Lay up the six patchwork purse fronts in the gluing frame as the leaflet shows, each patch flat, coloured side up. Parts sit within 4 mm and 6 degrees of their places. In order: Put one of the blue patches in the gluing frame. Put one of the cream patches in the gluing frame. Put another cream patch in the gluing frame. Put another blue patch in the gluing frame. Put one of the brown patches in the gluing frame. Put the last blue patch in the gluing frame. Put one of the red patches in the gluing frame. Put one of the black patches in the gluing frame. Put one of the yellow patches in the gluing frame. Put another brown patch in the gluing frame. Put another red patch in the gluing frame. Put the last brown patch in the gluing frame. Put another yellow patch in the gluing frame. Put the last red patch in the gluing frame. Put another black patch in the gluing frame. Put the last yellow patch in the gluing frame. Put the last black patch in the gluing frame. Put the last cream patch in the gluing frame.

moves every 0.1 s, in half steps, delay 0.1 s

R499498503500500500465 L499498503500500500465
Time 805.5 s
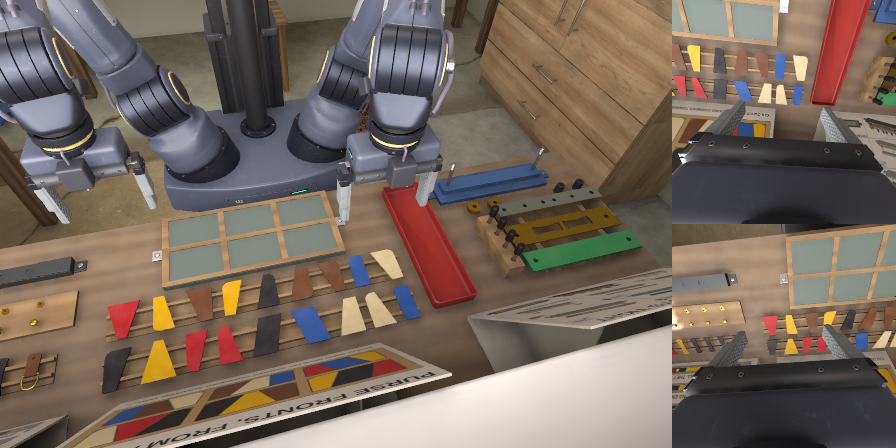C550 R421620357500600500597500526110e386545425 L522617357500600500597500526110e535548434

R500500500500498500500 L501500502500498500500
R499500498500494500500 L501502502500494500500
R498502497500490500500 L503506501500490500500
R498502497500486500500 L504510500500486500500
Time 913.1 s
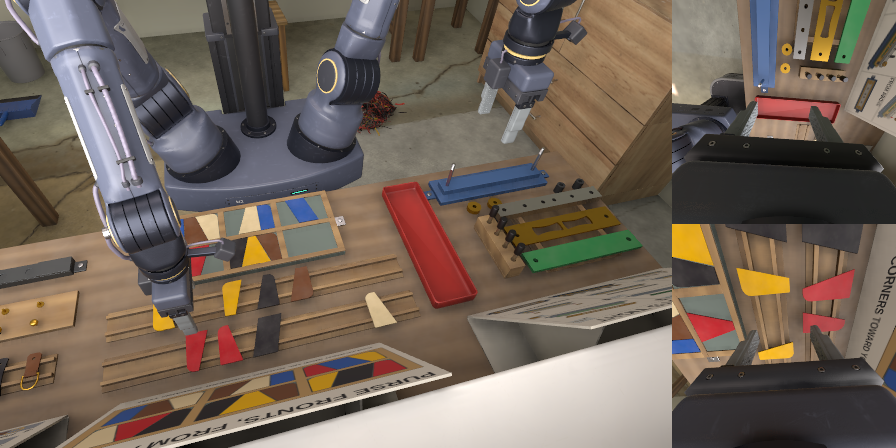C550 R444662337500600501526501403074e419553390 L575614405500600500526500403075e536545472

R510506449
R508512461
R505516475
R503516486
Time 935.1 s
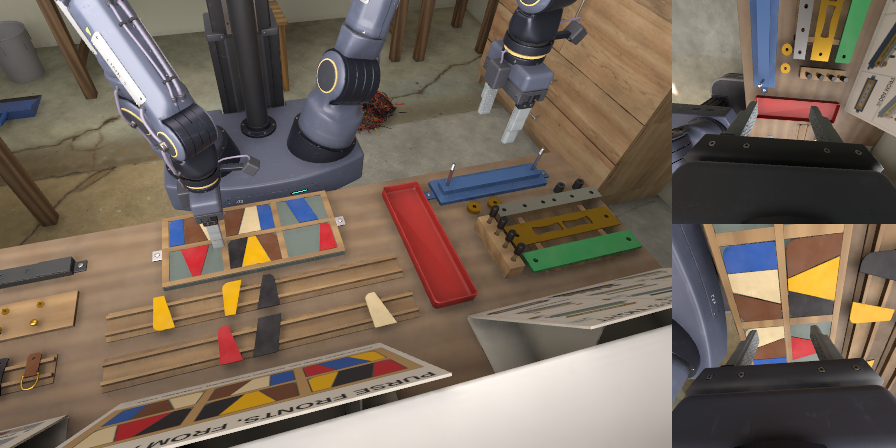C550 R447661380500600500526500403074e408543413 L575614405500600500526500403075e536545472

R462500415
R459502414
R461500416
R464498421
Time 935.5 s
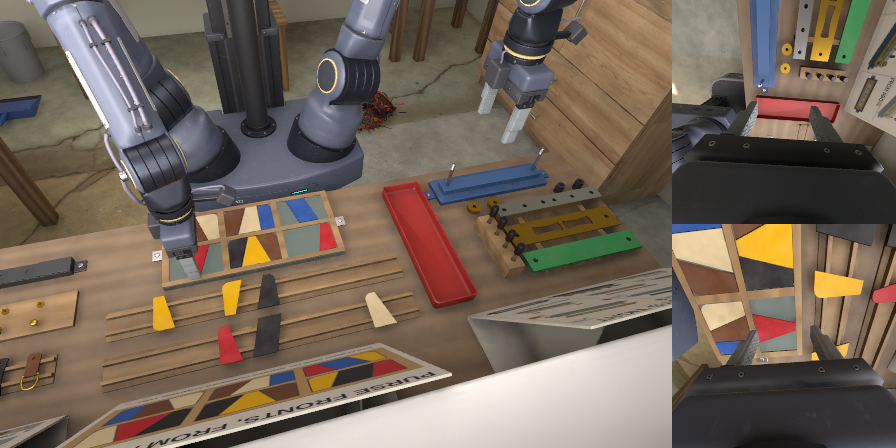C550 R439661362500600500526500403074e409545406 L575614405500600500526500403075e536545472

R465498423
R470502434
R474506445
R482512461
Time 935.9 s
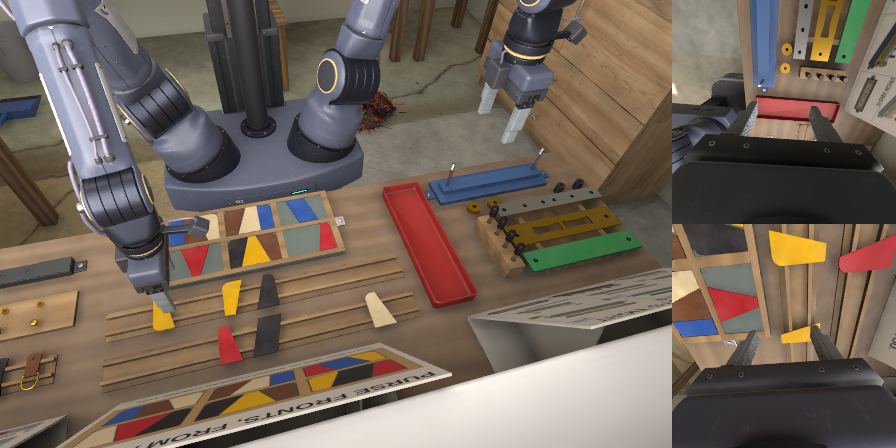C550 R432662347500600501526500403074e410548398 L575614405500600500526500403075e536545472

R487516475500500500500
R491520487
R496520493
R500518500
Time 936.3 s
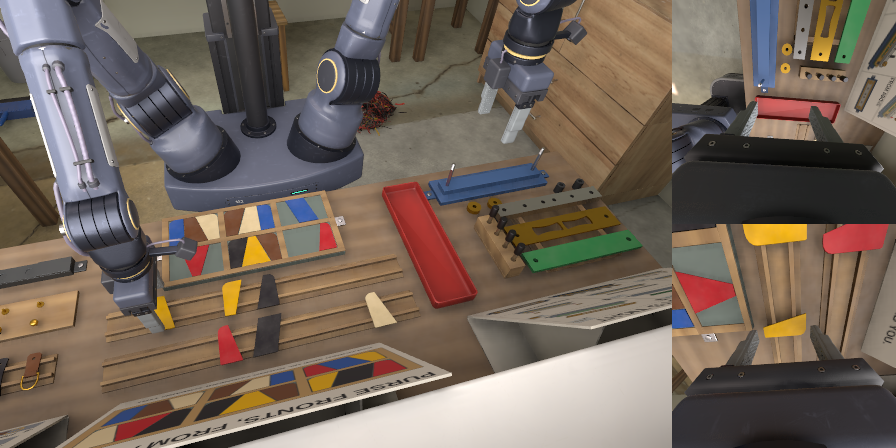C550 R429665340500600501526501403074e411551392 L575614405500600500526500403075e536545472

R499516503
R498512504
R498508501
R498504501
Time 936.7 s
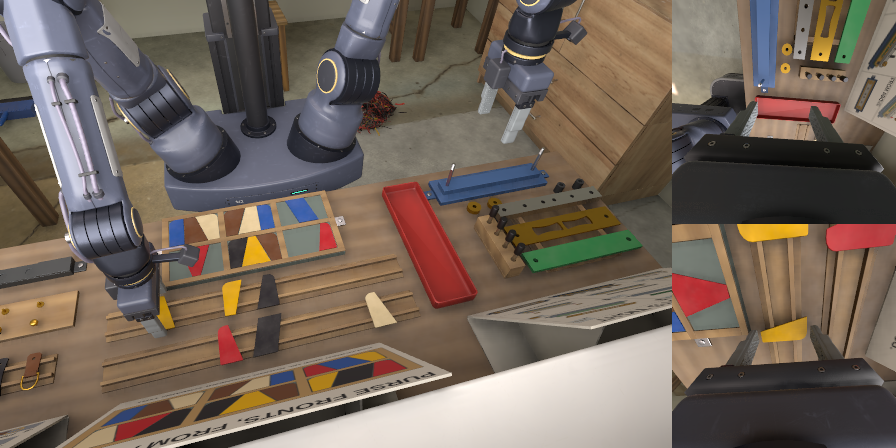C550 R429668340500600501526501403074e412552390 L575614405500600500526500403075e536545472

hold
hold
R501500502500500500490
hold
hold
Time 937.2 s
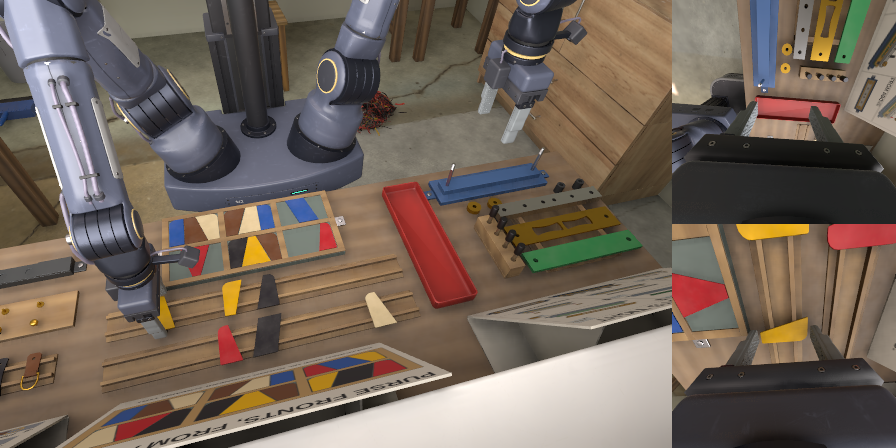C550 R429669340500600501526501403074e412553390 L575614405500600500526500403075e536545472

R498498501
hold
hold
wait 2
R501488502
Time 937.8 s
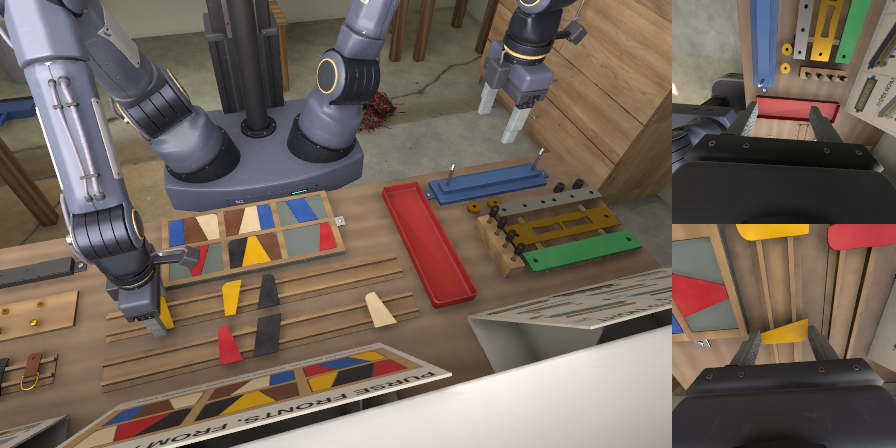C550 R429669340500600501526501403067e412553390 L575614405500600500526500403075e536545472

R501478502
R499470503500498500500
R500470504500496500500
R505472508500490500500
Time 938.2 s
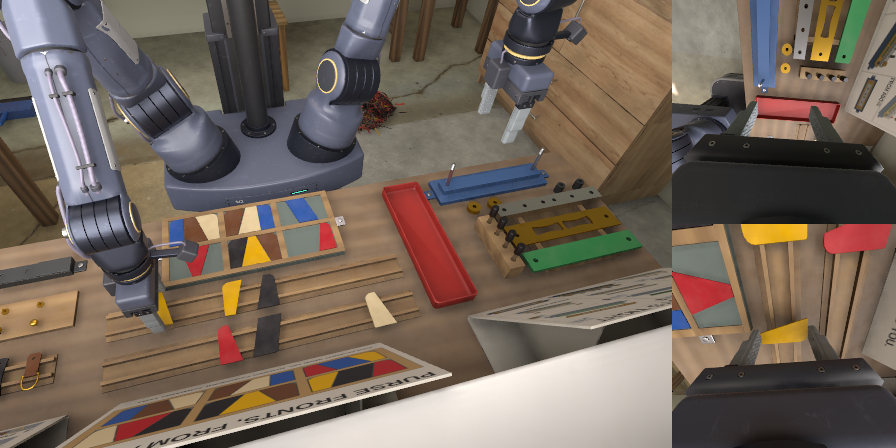C550 R429665340500600501527501404067e411551392 L575614405500600500526500403075e536545472

R510478512500486500500
R516486518500478500500
R521492522500472500500
R526496526500466500500
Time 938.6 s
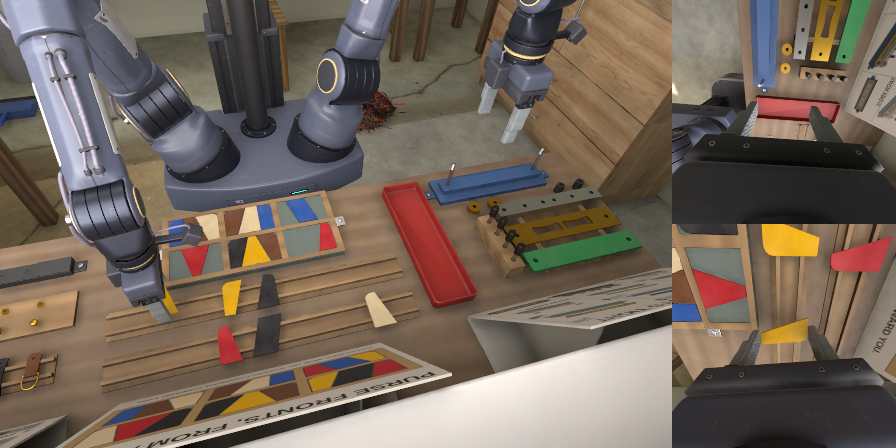C550 R432661343500600500538501408067e410549396 L575614405500600500526500403075e536545472

R528498529500462500500
R527500530500460500500
R528500532500458500500
R527498530500460500500
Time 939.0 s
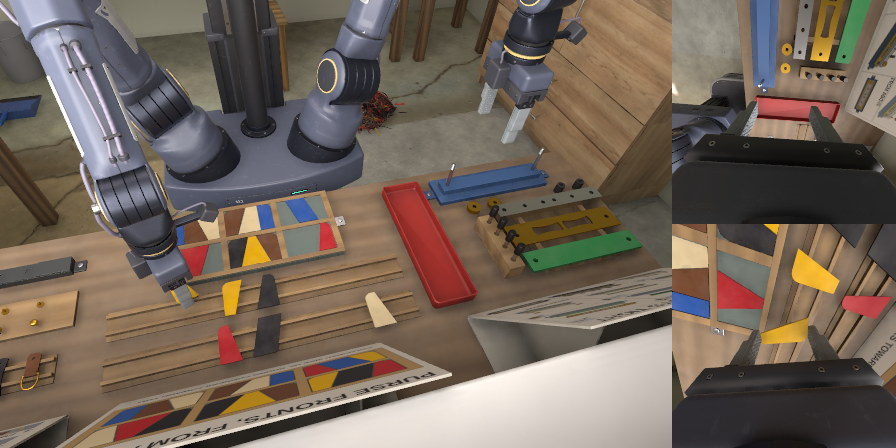C550 R438661349499600500562501421067e409548397 L575614405500600500526500403075e536545472

R528498532500458500500
R528498529501460497500
R528500529502460499500
R527498528500460500500
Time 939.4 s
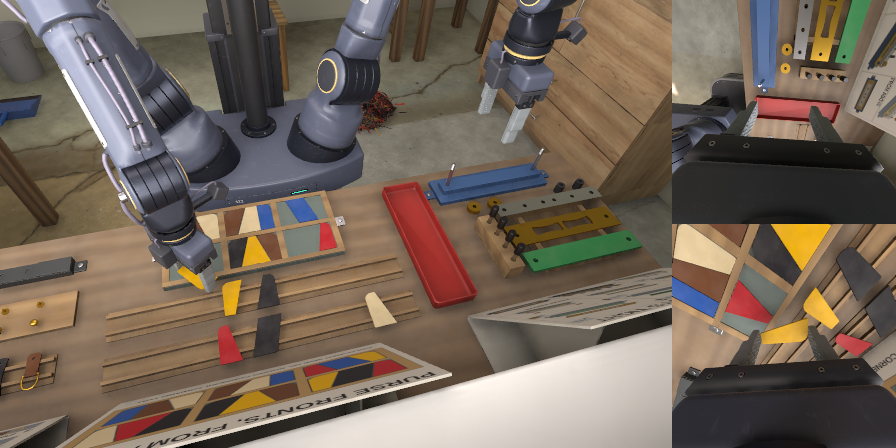C550 R444661355500600500582500443067e409548399 L575614405500600500526500403075e536545472

R528498529500460500500
R529498531499460498500
R528500529500460500500
R528500529500458500500
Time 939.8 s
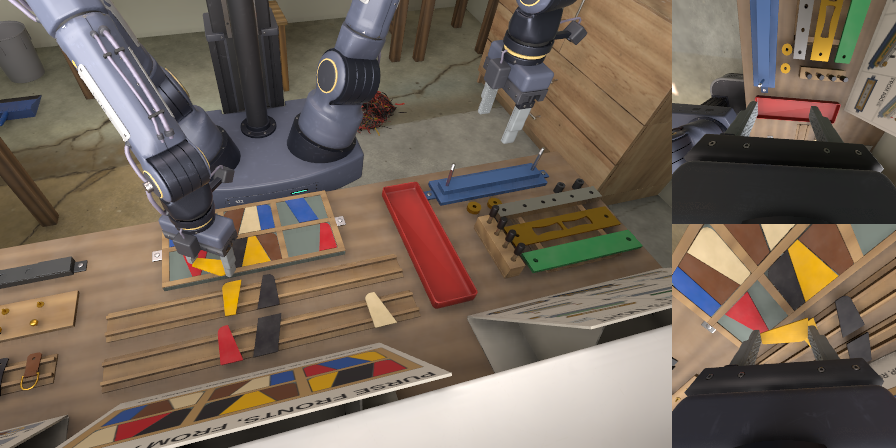C550 R450661361500600500595500469067e410547400 L575614405500600500526500403075e536545472

R528498529500458500500
R528498529500460500500
R528498529500460500500
R529498531502460499500
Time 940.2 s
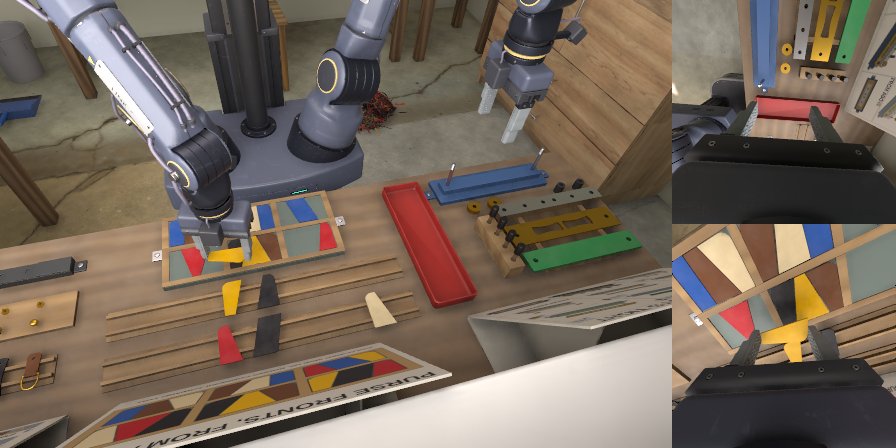C550 R456661366499600500600501498067e411547400 L575614405500600500526500403075e536545472

R528500532502460499500
R528500532500460500500
R528500529499460498500
R530500528499458498500
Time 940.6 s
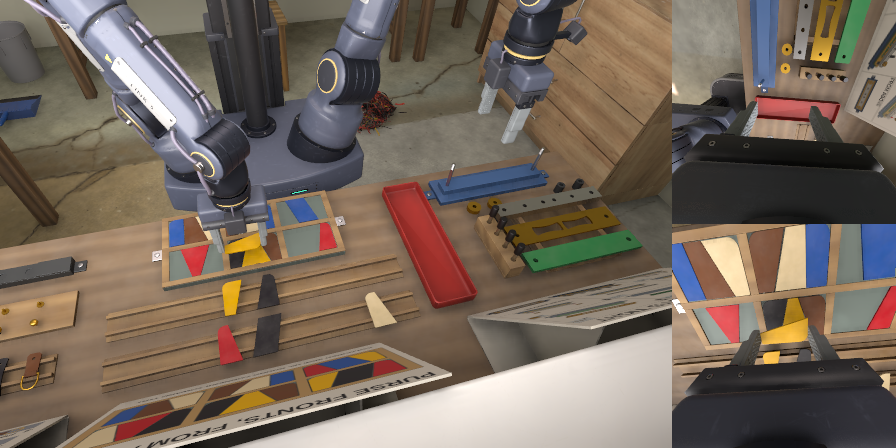C550 R462661372499600500596501527067e413547400 L575614405500600500526500403075e536545472

R530500528500458500500
R528500529500460500500
R529498531500460500500
R528498532500460500500
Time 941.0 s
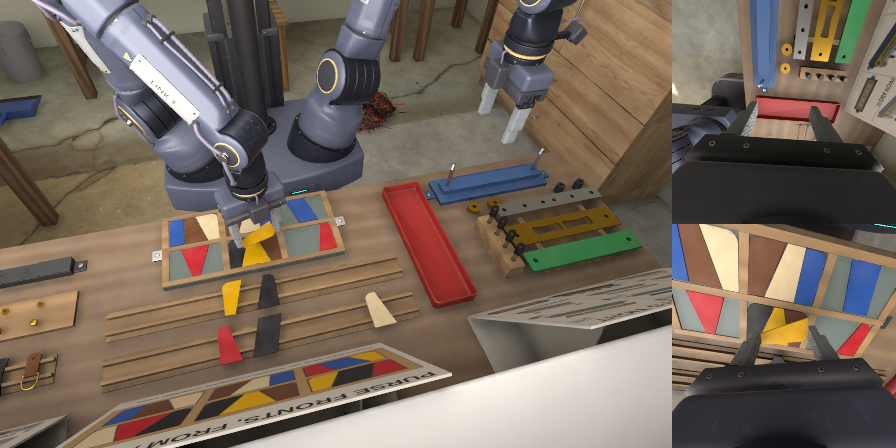C550 R469661378500600500584500554067e416548399 L575614405500600500526500403075e536545472

R529498531500460500500
R529500531502460499500
R529500531502460499500
R529498531499460498500
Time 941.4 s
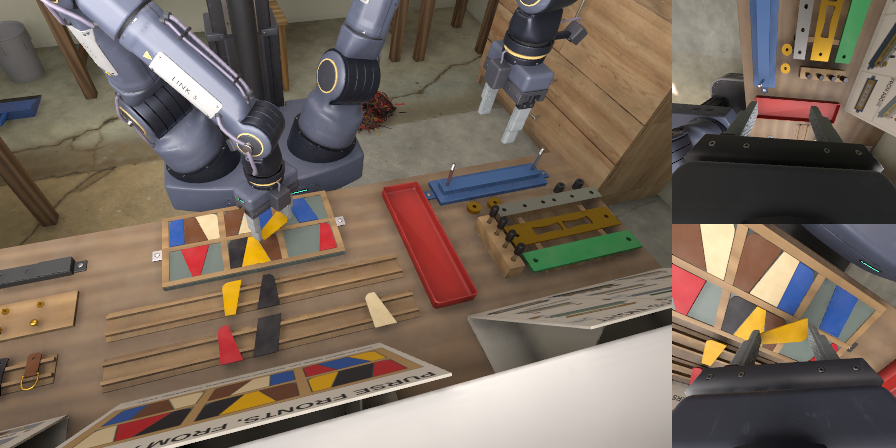C550 R475661385500600500565500576067e419549398 L575614405500600500526500403075e536545472

R529498531499460498500
R528500529500460500500
R527500528500460500500
R527500528500460500500e517510486
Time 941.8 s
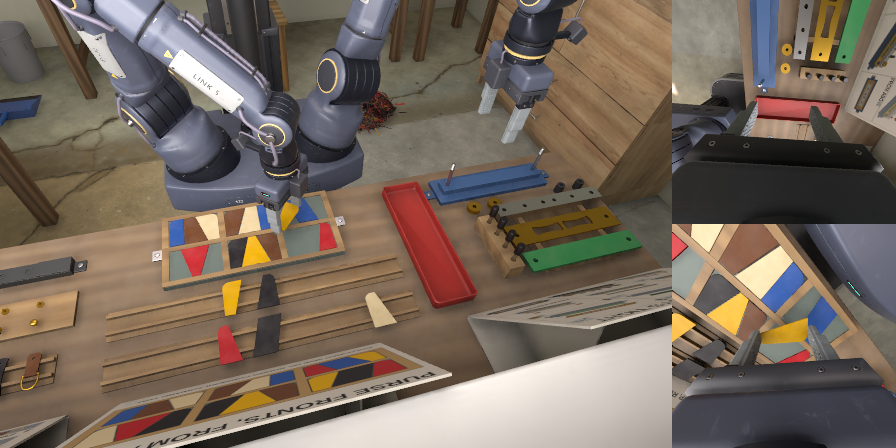C550 R482661390500600500540500592067e423550396 L575614405500600500526500403075e536545472

R527500528500460500500
R528500529500460500500
R528500532502458499500
R528500532502458499500
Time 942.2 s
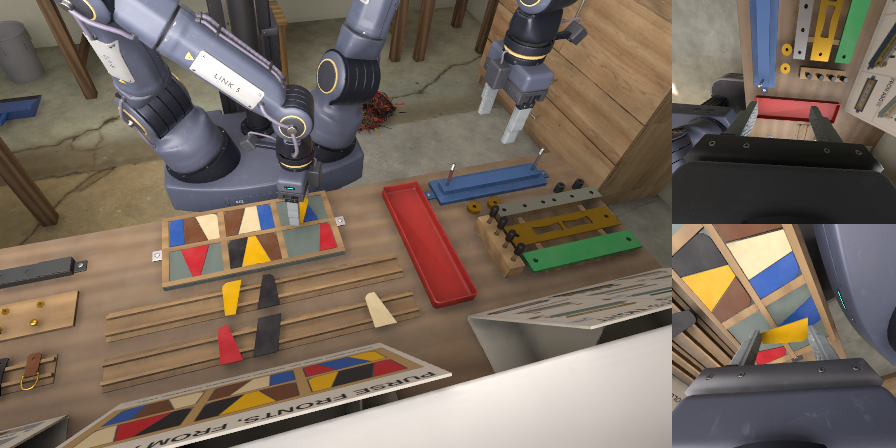C550 R488661396500600500512500599067e428552394 L575614405500600500526500403075e536545472

R526500529499462498500
R522502526499466498500
R520504523500470500500
R515510516500476500500
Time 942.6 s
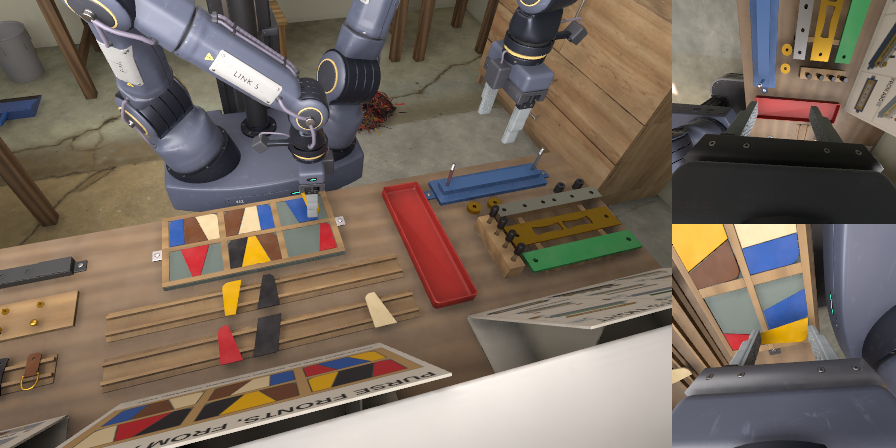C550 R493662402500600500485500599067e432553393 L575614405500600500526500403075e536545472

R510514512500484500500
R504518510500490500500
R502518506
R498516504499498498500
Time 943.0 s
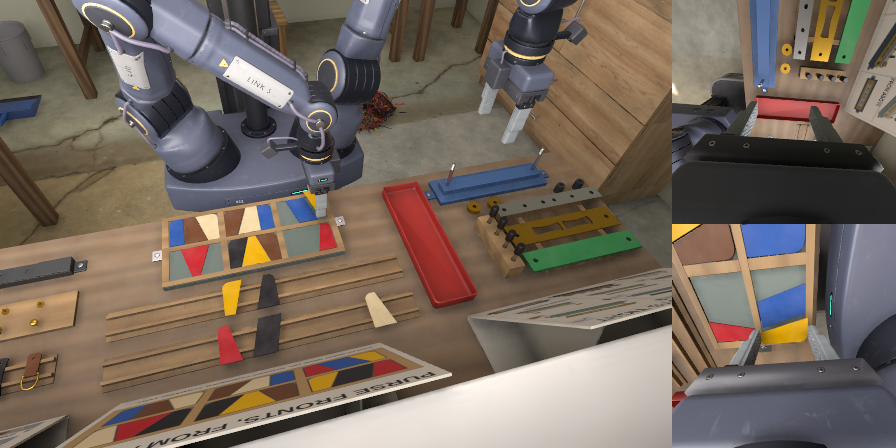C550 R496665404500600500474500597067e437555391 L575614405500600500526500403075e536545472

R497514502
R498512501
R500508500
R500504500
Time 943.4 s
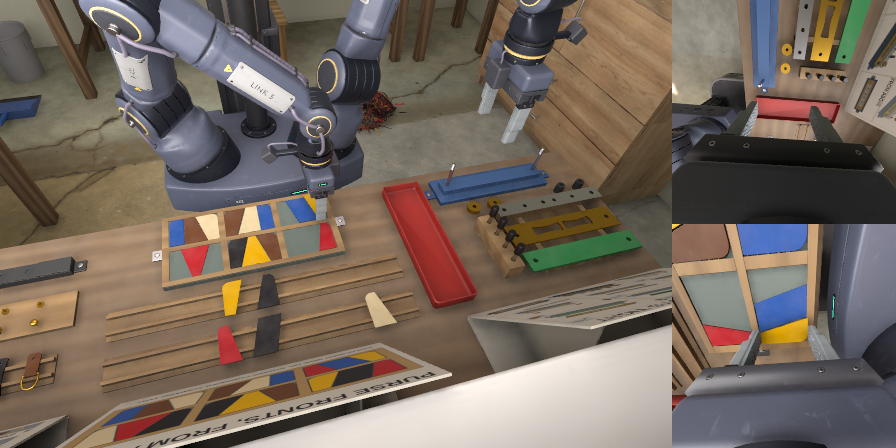C550 R496668404500600500474500596067e439556391 L575614405500600500526500403075e536545472

hold
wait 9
R499500498
hold
R498498501
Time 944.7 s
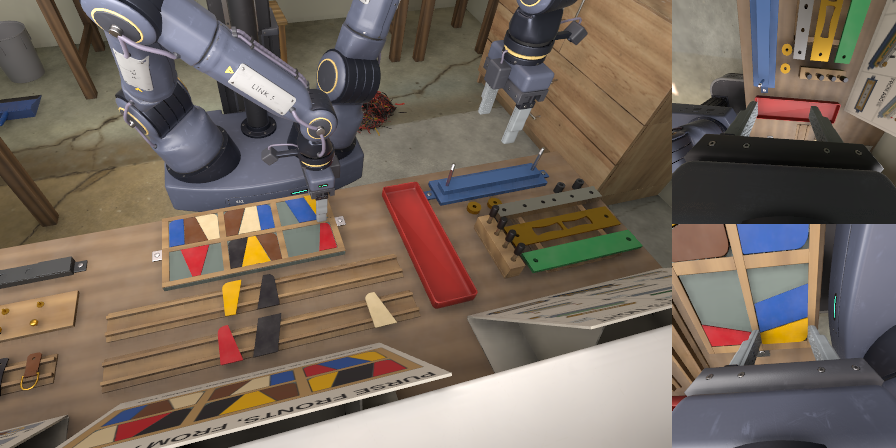C550 R496668404500600500474500596067e439557391 L575614405500600500526500403075e536545472

R498498501500500500500
hold
R498500501
hold
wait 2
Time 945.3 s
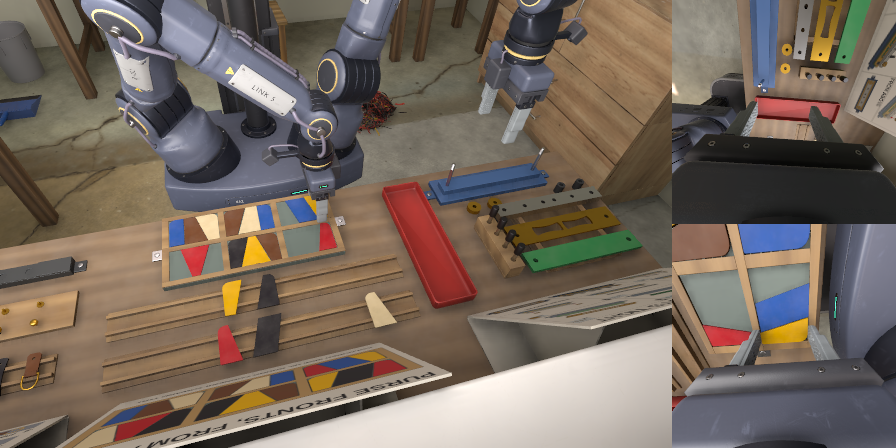C550 R496668404500600500474500596067e440557391 L575614405500600500526500403075e536545472

hold
hold
R498498501500500500507
hold
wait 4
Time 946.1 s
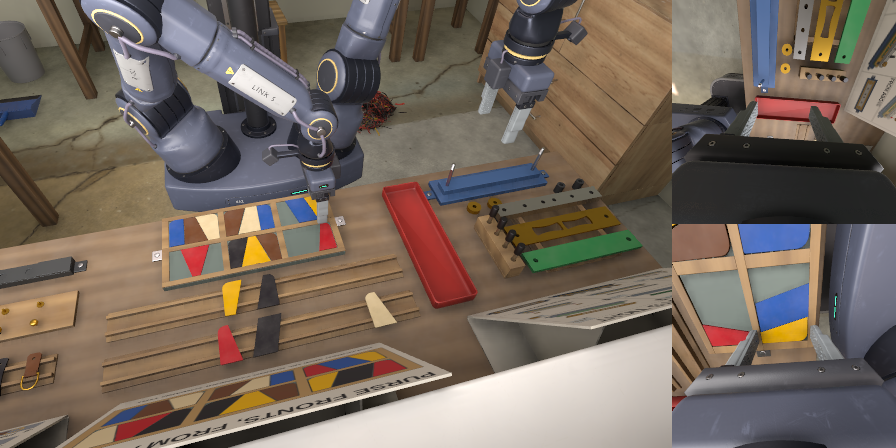C550 R496668404500600500474500596074e440557391 L575614405500600500526500403075e536545472

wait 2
R497490502
R497482502
R496474500
R495474496
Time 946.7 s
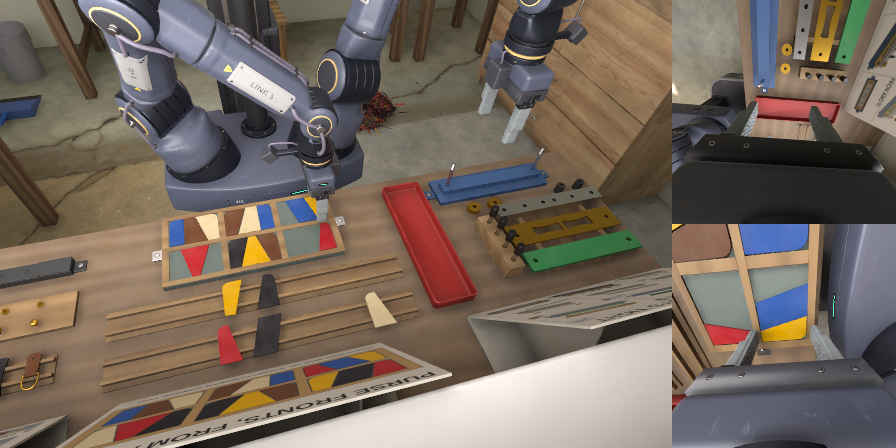C550 R496667404500600500474500596074e438556391 L575614405500600500526500403075e536545472

R494476490
R490480480
R483488470
R478494462
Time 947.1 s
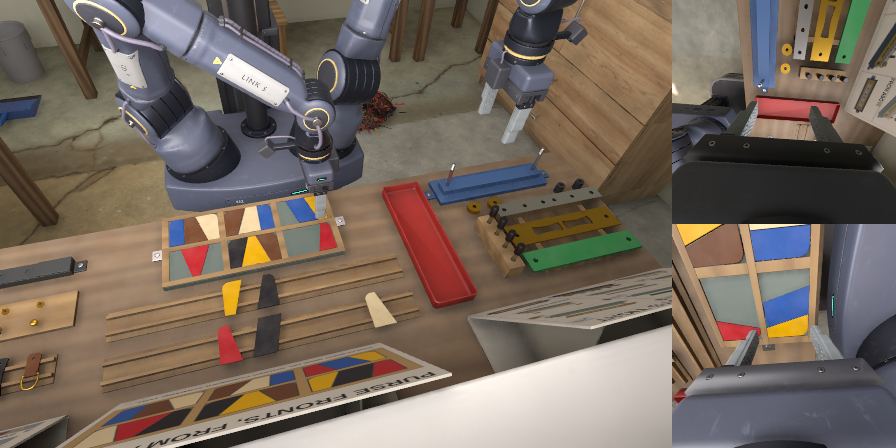C550 R495662402500600500474500596074e434555391 L575614405500600500526500403075e536545472

R475498450
R473500443
R469502432
R464500426
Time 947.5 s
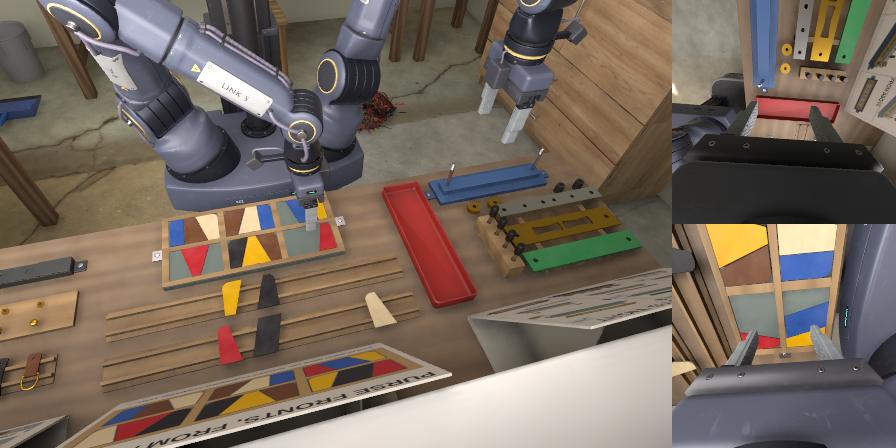C550 R490662392500600500474500596074e428555388 L575614405500600500526500403075e536545472

R461498420
R459498417
R457498414
R458496413
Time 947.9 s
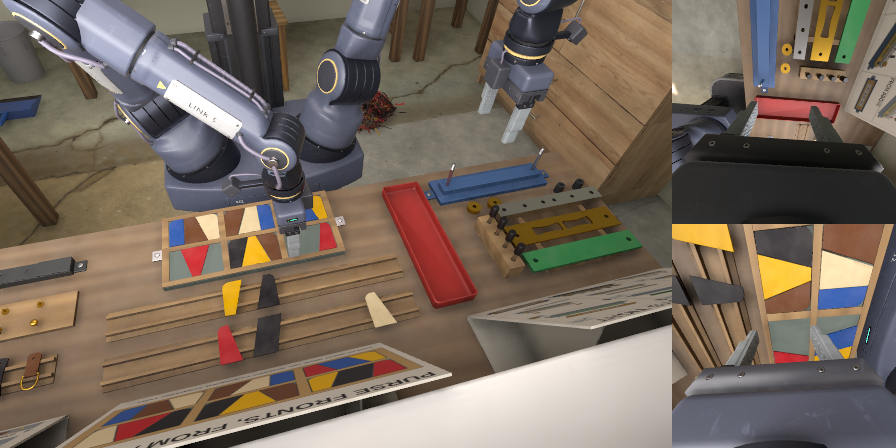C550 R483662375500600500474500596074e420556385 L575614405500600500526500403075e536545472

R459496414
R459498414
R459500414
R461500413
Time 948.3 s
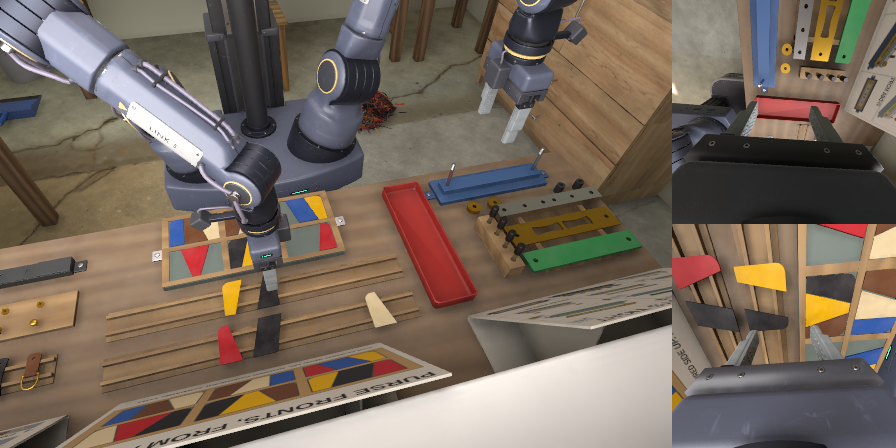C550 R474661357500600500474500596074e413559381 L575614405500600500526500403075e536545472

R464502418
R469502425
R471500433498502501500
R472500442
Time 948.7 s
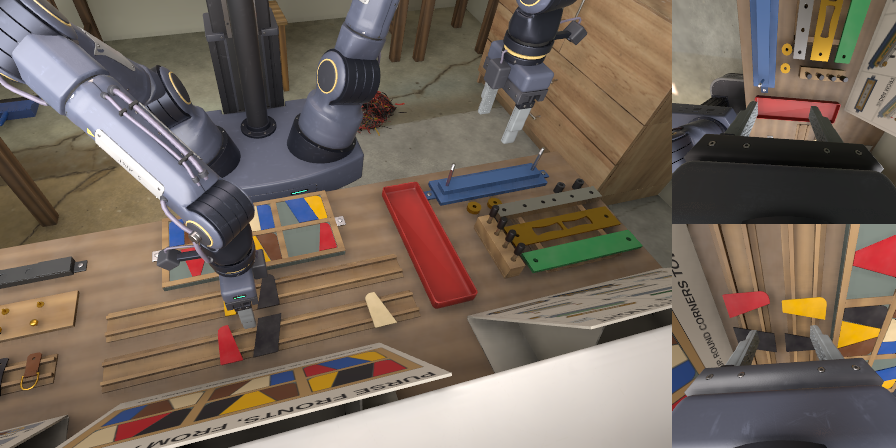C550 R467662340500600500474500596074e409563376 L575614405500600500526500403075e536545472

R477504453
R481506462
R484512472
R486514483
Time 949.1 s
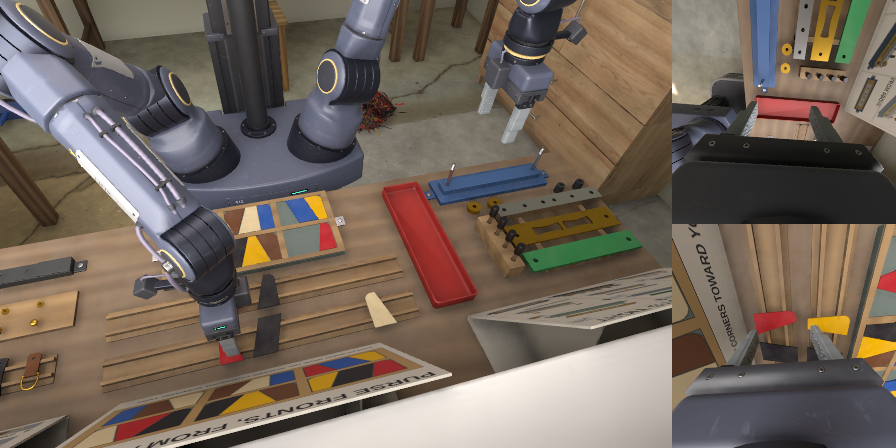C550 R462663329500600500474500597074e408567373 L575614405500600500526500403075e536545472

R492518491
R498518497e497514488
R500518500
R500514500
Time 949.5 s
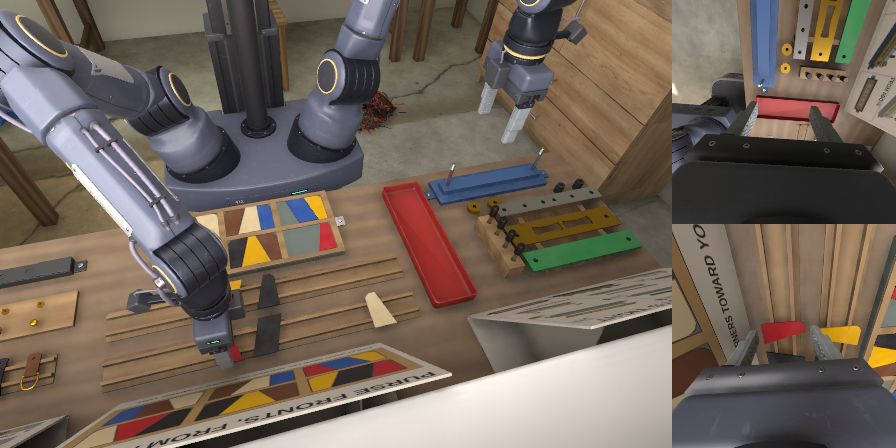C550 R460666326500600500474500597074e408569371 L575614405500600500526500403075e536545472

R501510502
R501508502
hold
R498502501
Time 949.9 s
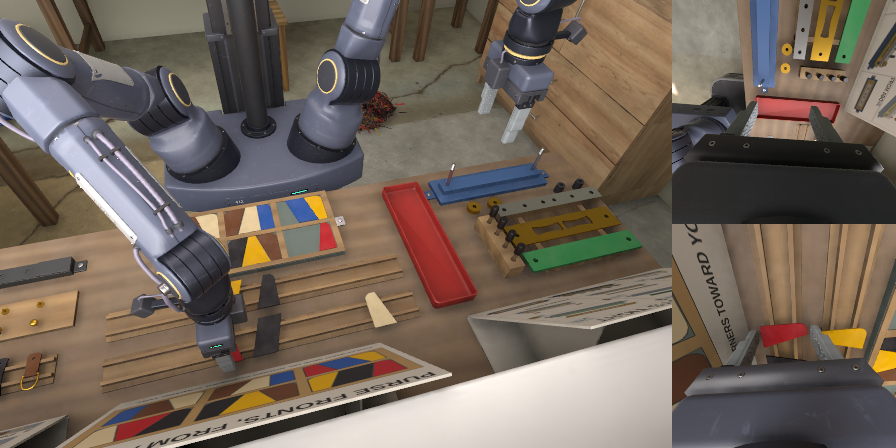C550 R461669326500600500474500597074e408571369 L575614405500600500526500403075e536545472

hold
hold
hold
R498498501500500500490
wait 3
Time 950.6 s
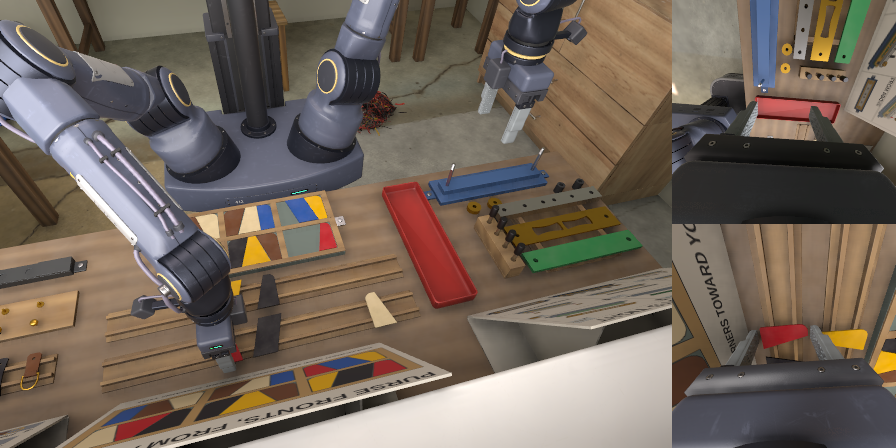C550 R460669326500600500474500597072e408571369 L575614405500600500526500403075e536545472

hold
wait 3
R501488502
R501476502
R500468504
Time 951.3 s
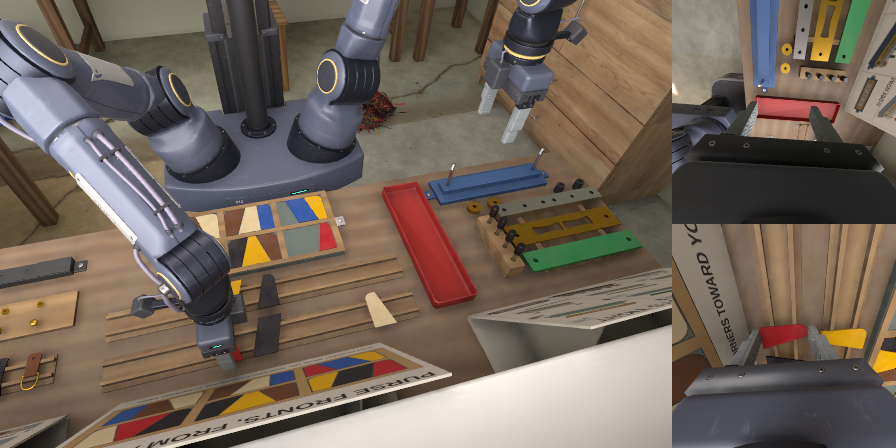C550 R461668326500600500474500597067e408571369 L575614405500600500526500403075e536545472

R499470510
R502474518
R506478527
R509486540
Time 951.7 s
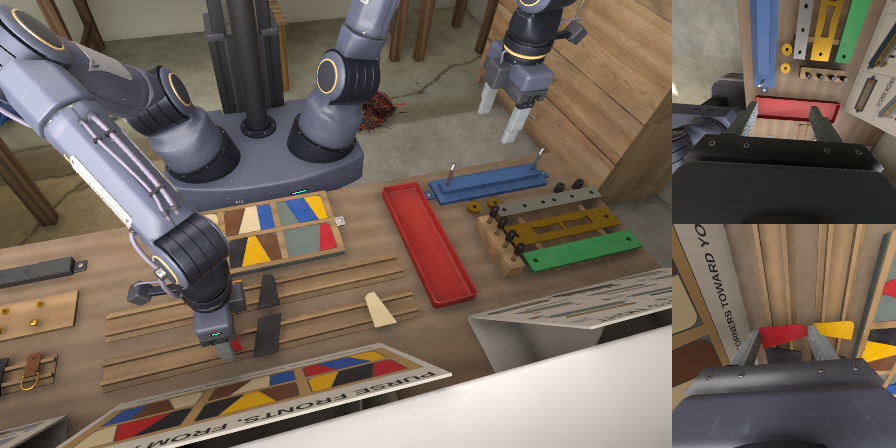C550 R461662329500600500474500597067e407568372 L575614405500600500526500403075e536545472

R512492552
R515498564
R517498575
R519500585
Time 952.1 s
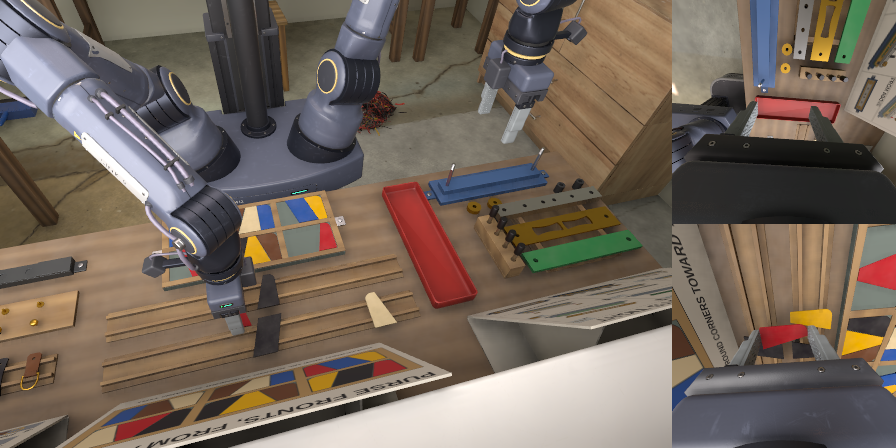C550 R464661340500600500474500597067e407563376 L575614405500600500526500403075e536545472

R522498593
R521498596
R519500597
R520500599502500499500
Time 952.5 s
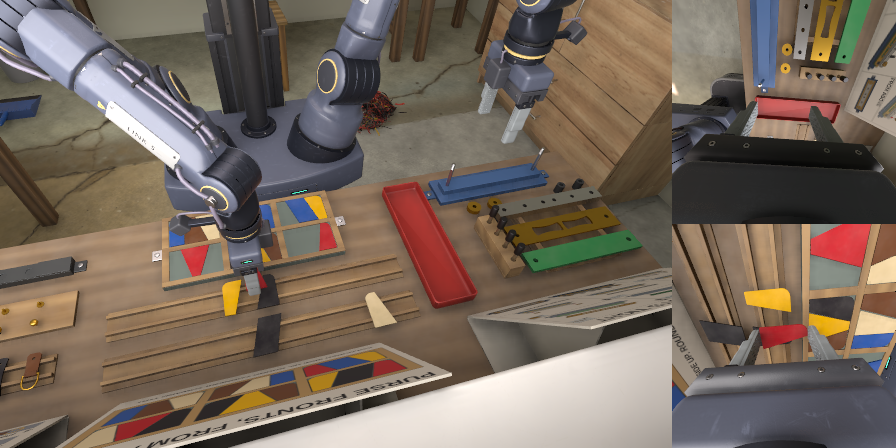C550 R468661358500600499474501597067e409558382 L575614405500600500526500403075e536545472

R523500599
R522498597
R523498595
R520498587
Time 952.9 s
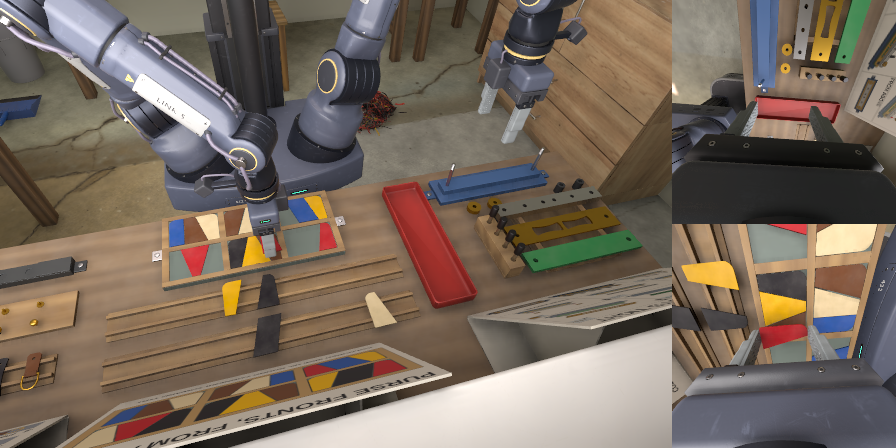C550 R473661378500600500474500597067e413554388 L575614405500600500526500403075e536545472

R520498580
R517500567
R512506556
R508512542
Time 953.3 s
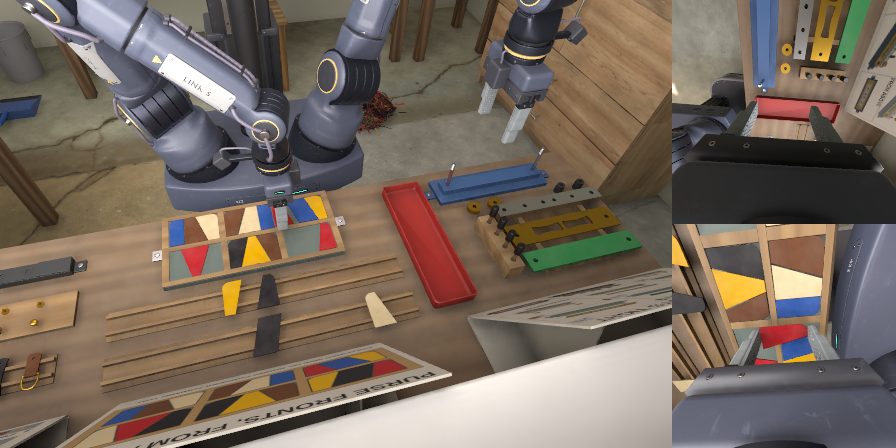C550 R478661394500600500474500597067e418551392 L575614405500600500526500403075e536545472

R505516530
R502518518
R499518510
R499518506
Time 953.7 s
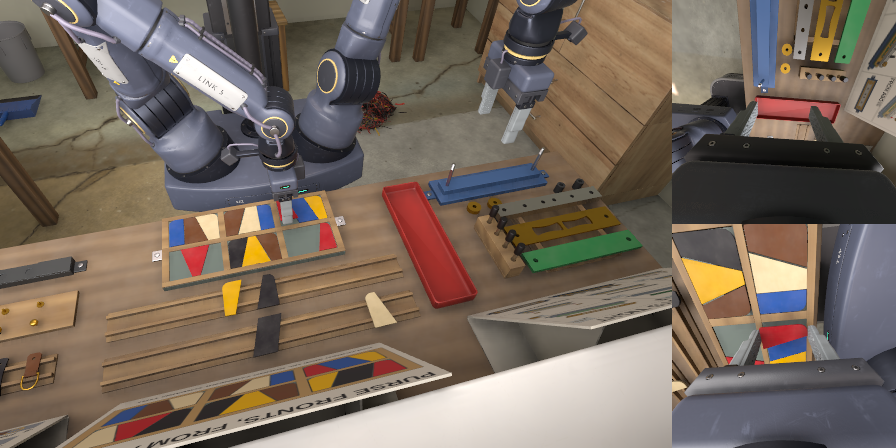C550 R479665399500600500474500597067e422552392 L575614405500600500526500403075e536545472

R499516503
R498512501
R497508499
hold
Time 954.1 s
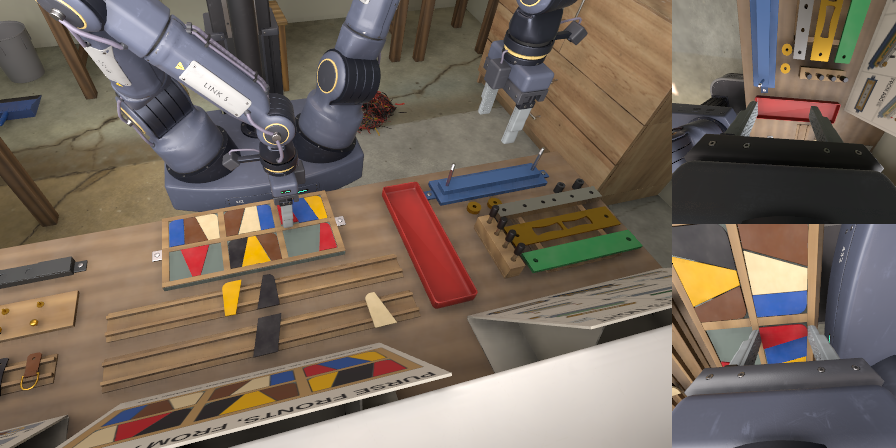C550 R479668399500600500474500597067e425553391 L575614405500600500526500403075e536545472

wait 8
R498500501500500500514
R498500501500500500507
hold
hold
hold
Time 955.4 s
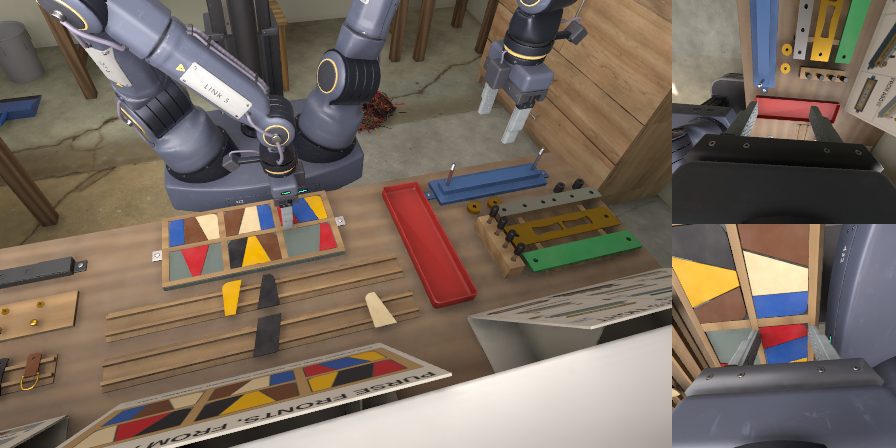C550 R479668399500600500474500597074e426553391 L575614405500600500526500403075e536545472

hold
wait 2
R498490501
R498480501
R500474500
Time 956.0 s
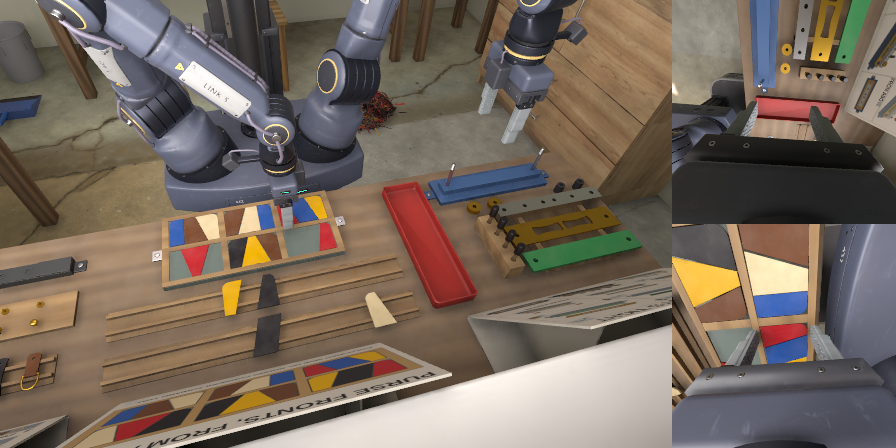C550 R479667399500600500474500597074e425553391 L575614405500600500526500403075e536545472

R500474496
R499478484
R498484471
R500488455
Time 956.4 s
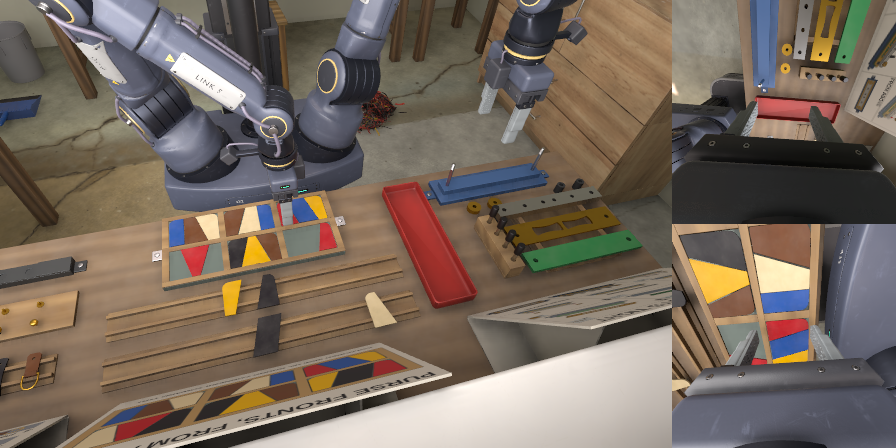C550 R479663397500600500474500597074e421552392 L575614405500600500526500403075e536545472

R498492444
R496496427
R493498414
R493498407e483522466
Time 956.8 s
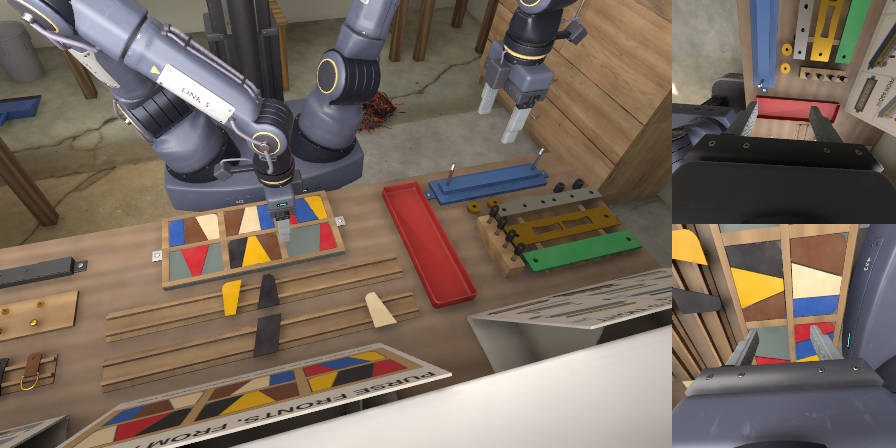C550 R479661384500600501474499597074e418553389 L575614405500600500526500403075e536545472

R493498400
R496498401
R496498401
R498500404
